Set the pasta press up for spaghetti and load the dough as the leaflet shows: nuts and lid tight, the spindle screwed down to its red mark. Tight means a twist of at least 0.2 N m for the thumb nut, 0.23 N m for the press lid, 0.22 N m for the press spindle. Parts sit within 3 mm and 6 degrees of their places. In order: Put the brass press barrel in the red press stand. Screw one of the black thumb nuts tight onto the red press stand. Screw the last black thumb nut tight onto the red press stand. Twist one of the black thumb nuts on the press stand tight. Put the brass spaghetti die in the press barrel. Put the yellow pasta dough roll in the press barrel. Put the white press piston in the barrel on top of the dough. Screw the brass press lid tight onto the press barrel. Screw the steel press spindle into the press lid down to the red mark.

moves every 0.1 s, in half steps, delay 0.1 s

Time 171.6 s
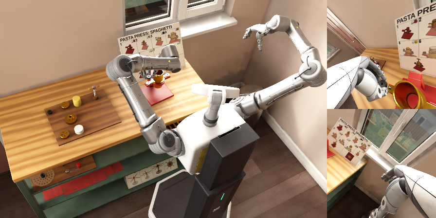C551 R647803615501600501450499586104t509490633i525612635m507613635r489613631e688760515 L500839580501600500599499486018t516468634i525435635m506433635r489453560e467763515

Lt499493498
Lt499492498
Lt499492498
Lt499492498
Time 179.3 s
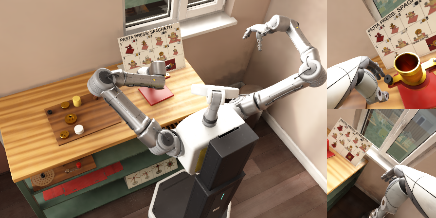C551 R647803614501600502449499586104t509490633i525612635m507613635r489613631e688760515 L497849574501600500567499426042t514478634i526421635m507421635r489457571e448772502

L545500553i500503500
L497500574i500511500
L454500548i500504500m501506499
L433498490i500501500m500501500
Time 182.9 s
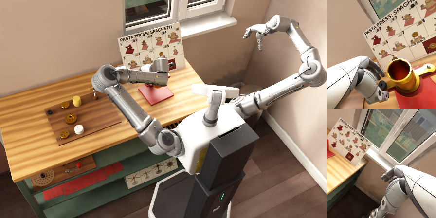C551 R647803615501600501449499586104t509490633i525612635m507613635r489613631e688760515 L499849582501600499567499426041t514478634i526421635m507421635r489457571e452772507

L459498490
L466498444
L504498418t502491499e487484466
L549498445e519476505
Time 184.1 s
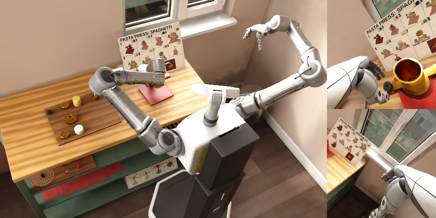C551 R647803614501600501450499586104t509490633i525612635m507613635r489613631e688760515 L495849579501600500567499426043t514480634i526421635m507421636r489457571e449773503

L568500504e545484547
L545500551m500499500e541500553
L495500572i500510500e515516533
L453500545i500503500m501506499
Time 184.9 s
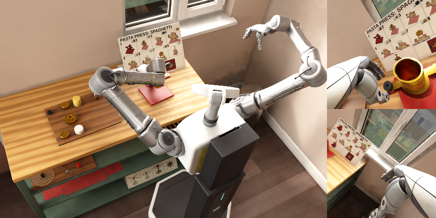C551 R647803615501600501450499586104t509490633i525612635m507613635r489613631e688760515 L495849578501600500567499426043t514480634i526421635m507421636r489457571e449773503

L568500504e545484547
L545500551e543500553
L497500572i501511499e517516535
L454498548i500504500m501506499e486518500
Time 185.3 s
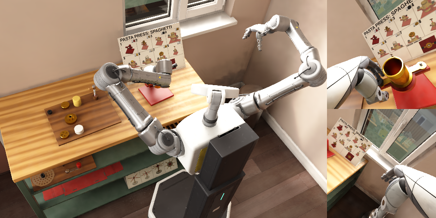C551 R648804615501600501449499586104t509490633i525612635m507613635r489613631e688760515 L503849584500600499567499426042t514478634i526420635m507419636r489457571e455772510

L433498490i500501500e460512460
L458500441i500499500e461502450
L504500420e483490467
L548500449
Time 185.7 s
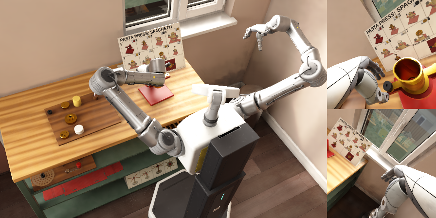C551 R647803615501600501450499586104t509490633i525612635m507613635r489613631e688760515 L495849578501600500567499426043t514480634i526421635m507421636r489457571e449773503

L568500504
L545500553
L495500574i500511499
L454498548i500503500e488516498
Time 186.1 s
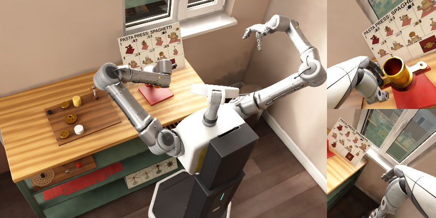C551 R648804615501600501449499586104t509490633i525612635m507613635r489613631e688760515 L503849584500600499567499426042t514478634i526420635m507420636r489457571e454773510

L435498490e464508460
L460498441i500499500e463498450
L506498420e485488467
L550500449e517484509
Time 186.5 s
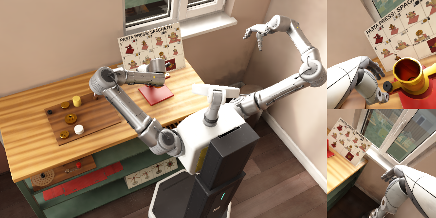C551 R647803614501600502450499586104t509490633i525612635m507613635r489613631e688760515 L496849576501600500567499426042t514479634i526421635m507421636r489457571e448772502

L568500506e543488549
L545498537498492500500
L497496532498478500500i500510500
L474496514500460500500i500504500
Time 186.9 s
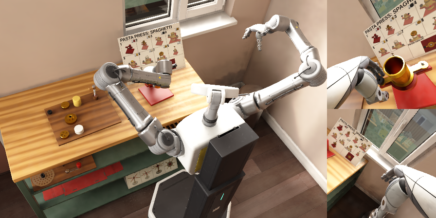C551 R647803615501600501449500586104t509490633i525612635m507613635r489613631e688759515 L503849579501600499571499429044t514478634i526419635m506416636r489457571e454770508

L478496501502444500500i500501500m500503499
L492498497502440500500i500499500m500500499
L500498498500444500500e549488536
L502498498500458502500m500499500
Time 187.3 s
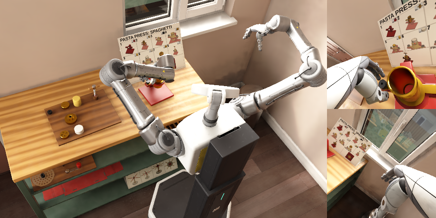C551 R647803615501600501450499586104t509490633i525612635m507613635r489613631e688759515 L499849580501600500592499462041t514478634i525421636m507421635r489457571e460769514

L500498498500478502500
hold
L499498496500498500500
hold
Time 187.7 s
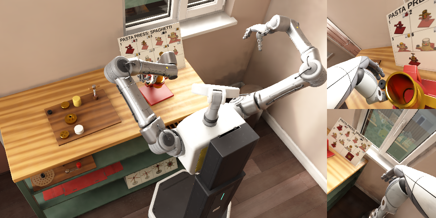C551 R647803615501600501450499586104t509490633i525612635m507613635r489613631e688759515 L499849580501600500597499476041t514478634i525421636m507420635r489457571e465768517

hold
hold
hold
L496498497t500498500i500502500m500501500
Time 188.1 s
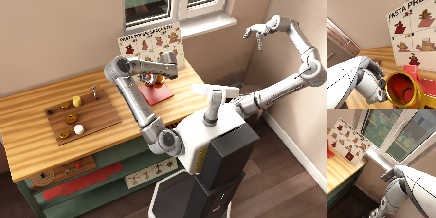C551 R647803615501600501449499586104t509490633i525612635m507613635r489613631e688759515 L500849580501600500597499476041t514478634i525421636m507420635r489457571e465768517

L496498499t501494500i500506500m500505500
Lt501491500i500509500m500508500
L498500498t502489500i500510500m500510500
Lt502489500i500511500m500510500
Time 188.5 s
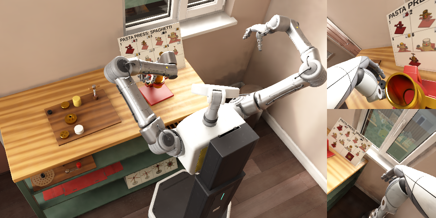C551 R647803615501600501449499586104t509490633i525612635m507613635r489613631e688759515 L499849581501600500597499476028t515471634i525428636m507426635r489457571e465768517

Lt501493500i500506500m500511500
Lt500502500i500506500m500499500
Lt501486496i499506498m499506497r500500499
Lt503473490i498511495m499511494r500500497
L501498496500504500500t504467487i497513494m499514493
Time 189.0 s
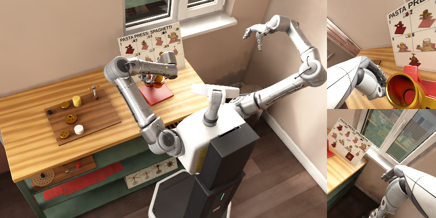C551 R647803615501600501449499586104t509490633i525612635m507613635r489613631e688759515 L499849581501600500597499476018t515468635i526436636m506432635r489456571e465768517

L499498496500526500500t503474490i498510496m500511495r500500497
L498498498500548500500t503472490i498512496m500513495r500500497
L496498497500558500500t503469488i498513495m500515494r500500497
L496498497500556500500t504466486i497514495m500516493r500499497
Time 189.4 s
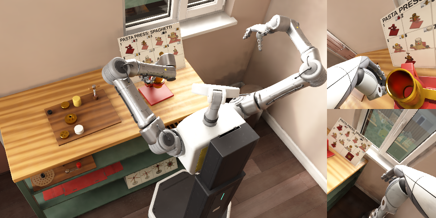C551 R647803615501600501449499586104t509490633i525612635m507613635r489613631e688759515 L500849581501600499589499454015t516466634i526437635m506432635r489456566e459770513

L496498497502536498500t504466486r500499497
L496498497502516498500t504466486r500499497
Lt504466486r500499497
L494498497500502500500t503466486
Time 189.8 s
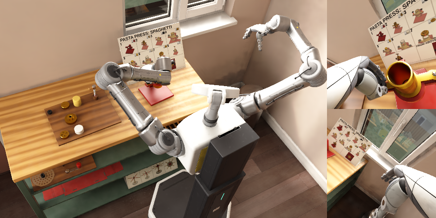C551 R647803615501600501450499586104t509490633i525612635m507613635r489613631e688759515 L500849581501600500577499437015t516466634i525437635m507432635r489455563e455771510

Lt503466485r500499498
Lt503466486r500499499
L494498497500506500500t503466486
L494498497500526500500t503466486e483504481
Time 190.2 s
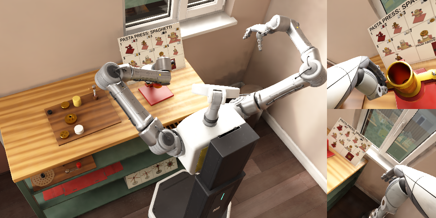C551 R648803615501600501450499586104t509490633i525612635m507613635r489613631e688759515 L500849581501600499577499436015t516466634i525437635m507432635r489454560e455771510

L493498495500548500500t503466486
L493498495500560500500t503466485
L491498495500558500500t503466486
L490498497502538500500t503466486
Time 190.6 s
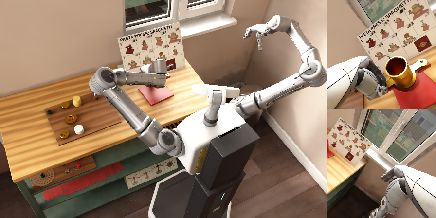C551 R648803615501600501450499586104t509490633i525612635m507613635r489613631e688760515 L500849581500600499552499414015t516466634i525437635m507432635r489454560e449774504

L490498497502516500500t503466485
Lt503466485
Lt503466485
Lt503466485
L490498499500502500500t503466486
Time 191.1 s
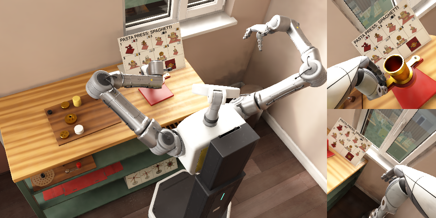C551 R648803615501600501450499586104t509490633i525612635m507613635r489613631e688760515 L500849581500600499542499409016t516466634i525437635m507432635r489454560e445776500

L490498499500506500500t503466486
L490498497500528500500t503466486e483506477
L488498496500550500500t503466486e469512461
L486498496500560500500t502466486e466518456
L486498498500558500500t502466485e471518461
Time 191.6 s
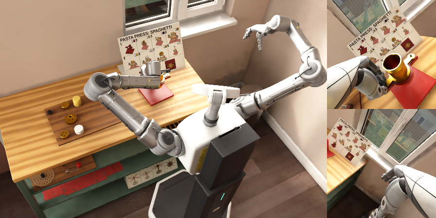C551 R648803615501600501449499586104t509490633i525612635m507613635r489613631e688759515 L500849581500600499525499403016t516467635i525436635m507432635r489454560e442777496

L490498499502538500500t502466485i498516493m499514493e484512475
L492498501502518500500t502466485i498518493
L494498501500506498500t502466485m499512494
L496498499t502466485
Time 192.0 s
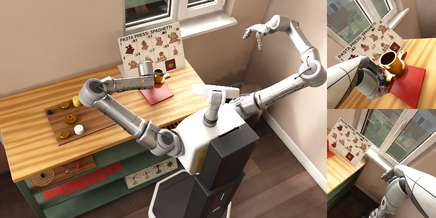C551 R647803615501600501449499586104t509490633i525612635m507613635r489613631e688760515 L499849581499600499497499400016t516467634i527433636m507435634r489454560e438779491

Lt502466485m499511495
Lt502466485i495518493
Lt502474490i496514495m500508496
Lt500491498i499505499m500503499
L498496500t500501500i501500500m500499500
L498496500i501499500
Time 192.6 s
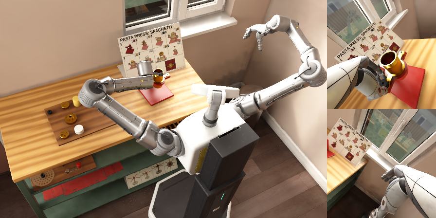C551 R647803615501600501449499586104t509490633i525612635m507613635r489613631e688760515 L499849581500600499497499400018t516468635i528433636m506435634r489454560e438779491

L498494500m500499500
L498492498500494500500t500499500i500499500m500499500
L498488498500490500500t500501499i500497500m500497500
L500480498t499505499i499493499m500493500r500501503
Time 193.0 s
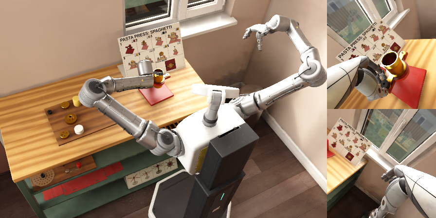C551 R647803615501600501449499586104t509490633i525612635m507613635r489613631e688760515 L499848581500600499501499400022t515470635i528431636m506433634r489454560e438778491

L500468498t499508499i498491500m500489501r500502506
L501450496t499509500i498490500m500487501r500503507
L497440495m500492501r500501506
L481450491t500502500r500500505
